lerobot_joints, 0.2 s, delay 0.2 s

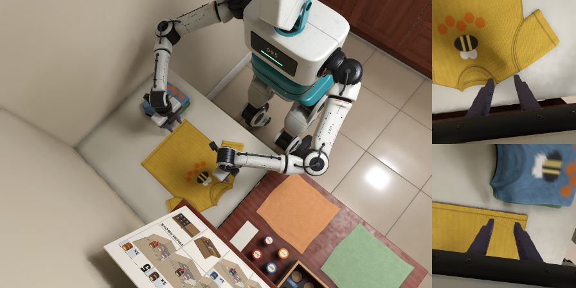R joints 70 40 -75 85 75 -90 -48, 519 -234 69, 0 0 -100, -100 -1 0, 46. L joints 66 22 -69 81 66 -97 -36, 515 111 69, 0 0 -100, -100 -1 0, 46. Torso joints 349. Base. Camera 677 374 1348, -16 -30 -94, -69 72 -11
{"right_j1.pos": 69.7, "right_j2.pos": 40.1, "right_j3.pos": -75.0, "right_j4.pos": 85.2, "right_j5.pos": 74.5, "right_j6.pos": -90.0, "right_j7.pos": -47.6, "right_grip.pos": 36, "left_j1.pos": 66.0, "left_j2.pos": 22.1, "left_j3.pos": -69.2, "left_j4.pos": 81.0, "left_j5.pos": 66.1, "left_j6.pos": -96.8, "left_j7.pos": -35.8, "left_grip.pos": 36, "t1.pos": 348.6, "forward.pos": 0.0, "left.pos": 0.0, "turn_left.pos": 0.0}

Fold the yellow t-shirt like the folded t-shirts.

{"right_j1.pos": 68.0, "right_j2.pos": 39.7, "right_j3.pos": -75.5, "right_j4.pos": 83.7, "right_j5.pos": 73.3, "right_j6.pos": -88.0, "right_j7.pos": -48.4, "right_grip.pos": 36, "left_j1.pos": 64.3, "left_j2.pos": 21.7, "left_j3.pos": -70.0, "left_j4.pos": 79.6, "left_j5.pos": 64.7, "left_j6.pos": -94.6, "left_j7.pos": -36.6, "left_grip.pos": 36, "t1.pos": 348.6, "forward.pos": 0.0, "left.pos": 0.0, "turn_left.pos": 0.0}
